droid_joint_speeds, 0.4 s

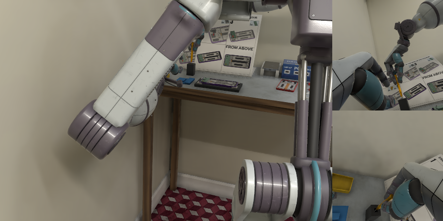R joints 115 4 -102 79 -110 41 -145, 748 320 948, 3 6 -100, 61 79 7, 0, tips 23 47 152, 25 70 154, 9 56 79. L joints 0 34 8 117 21 13 26, 608 361 906, 88 -31 -36, -41 -10 -91, 12, tips 22 -35 154, 23 -82 155, 9 -54 92. Torso joints 463. Base. Camera -817 214 1254, 92 13 -37, 15 -99 3

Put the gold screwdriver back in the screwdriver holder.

[-0.02, 0.00, -0.01, -0.01, -0.02, -0.02, 0.01, 1.00, 0.000, 0.000, 0.000, 0.000, 0.000, 0.000, 0.000, 0.000, 0.000, 0.00, 0.00, 0.00, 0.00, 0.00, 0.00, 0.00, 0.89, 0.000, 0.000, 0.000, 0.000, 0.000, 0.000, 0.000, 0.000, 0.000, 0.000, 0.000, 0.000, 0.000]
